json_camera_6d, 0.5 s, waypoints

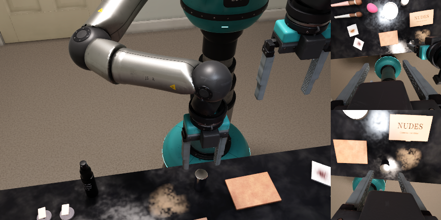R 78 112 713, 1 70 71, -99 12 -10, 58. L 217 -37 605, 1 70 71, -99 12 -10, 80. Camera 691, -1 -70 -71
{"right": {"position": [0.078, 0.112, 0.713], "rotation": [0.156, 0.704, -0.692, -0.988, 0.117, -0.103], "gripper": 0.058}, "left": {"position": [0.217, -0.037, 0.605], "rotation": [0.156, 0.703, -0.694, -0.988, 0.117, -0.103], "gripper": 0.080}}

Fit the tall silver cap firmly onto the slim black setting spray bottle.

{"right": {"position": [0.079, 0.118, 0.718], "rotation": [0.156, 0.702, -0.695, -0.988, 0.119, -0.103], "gripper": 0.058}, "left": {"position": [0.218, -0.037, 0.605], "rotation": [0.156, 0.703, -0.693, -0.988, 0.117, -0.103], "gripper": 0.080}}
